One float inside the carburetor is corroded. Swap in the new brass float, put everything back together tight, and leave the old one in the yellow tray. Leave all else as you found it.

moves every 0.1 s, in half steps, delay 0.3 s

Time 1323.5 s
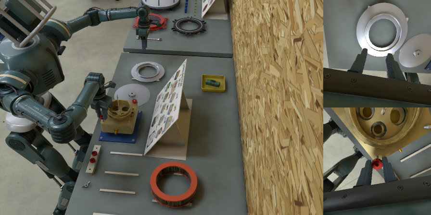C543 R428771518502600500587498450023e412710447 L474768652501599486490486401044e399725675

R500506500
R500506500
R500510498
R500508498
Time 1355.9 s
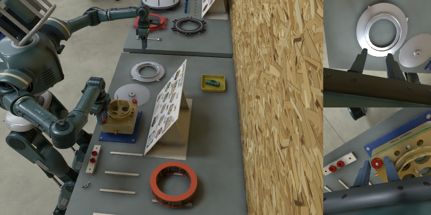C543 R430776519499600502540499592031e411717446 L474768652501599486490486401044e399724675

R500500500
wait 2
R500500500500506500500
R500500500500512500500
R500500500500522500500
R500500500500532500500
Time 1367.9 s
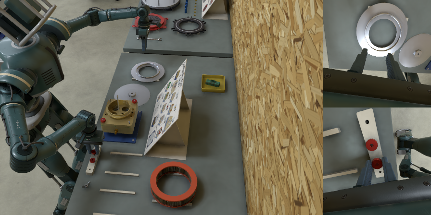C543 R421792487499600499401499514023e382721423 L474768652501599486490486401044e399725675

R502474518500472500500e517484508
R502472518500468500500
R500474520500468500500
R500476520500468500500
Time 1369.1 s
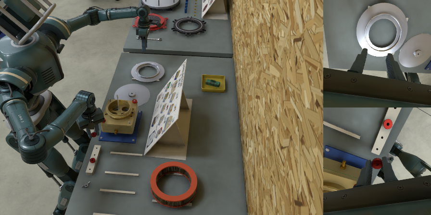C543 R421775497500600499413499451023e391714428 L474768652501599486490486401044e399724675

R501484526500466500500
R503486530500466500500
R504490532500466500500
R504494532500466500500
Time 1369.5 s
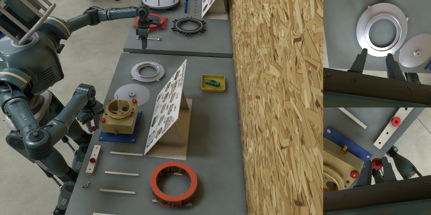C543 R421770502499600498428499431023e395712430 L474768652501599486490486401044e399724675

R502494532500466500500
R502492534500464500500
R504494534500464500500
R504494534500466500500
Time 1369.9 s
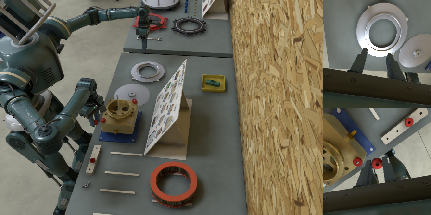C543 R422768509500600498448499414023e401711435 L474768652501599486490486401044e399724675

R504494534502466500500
R504494534502466500500
R504494534500466500500
R504494532500466500500
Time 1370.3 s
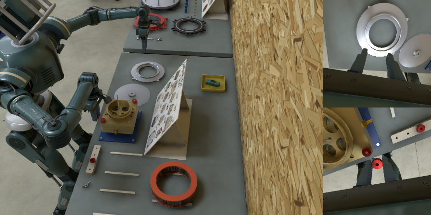C543 R422766516501600498474498404023e408711442 L474768652501599486490486401044e399724675

R504494532500466500500
R504492532500464500500
R504494534500464500500
R504496534500466500500e518480532
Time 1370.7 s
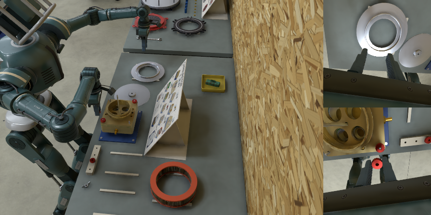C543 R423765523501600499500499400023e413710448 L474768652501599486490486401044e399724675

R506496534500466498500 Le502508500
R508496533500466500500
R508498531502466500500
R510502531502466500500
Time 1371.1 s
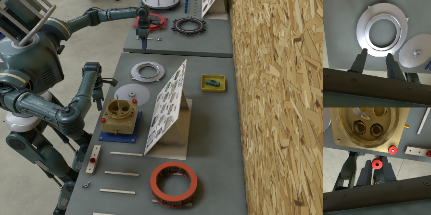C543 R424764530501600499527498404023e417708455 L474768652501599486490486401044e399725675

R512500531500466500500
R510500531500468500500
R510500531500468498500
R512498533500466498500
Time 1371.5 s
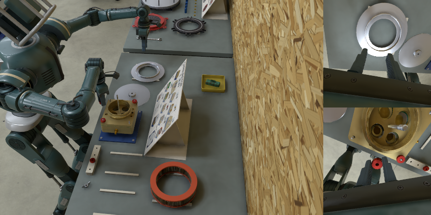C543 R426763537501600500552499414023e421707462 L474768652501599486490486401044e399725675

R512500533500466500500
R510500531500466500500
R510500531500466500500
R510500531502466500500
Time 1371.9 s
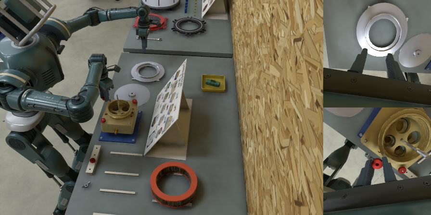C543 R429763544502600500572498431023e424707469 L474768652501599486490486401044e399725675

R507502529502470500500
R507504525500474500500
R506506517500482500500
R503508510500490500500
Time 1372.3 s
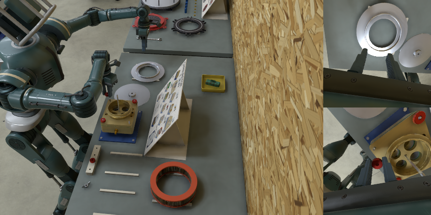C543 R431763551502600501587499452023e426708476 L474768652501599486490486401044e399725675

R500508504
hold
R500502500
hold
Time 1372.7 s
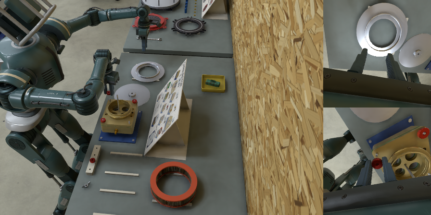C543 R432765554501600501593499462023e426709480 L474768652501599486490486401044e399725675

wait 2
R500502500
R500504500
R500508498500498500500
R500510498
R500512500
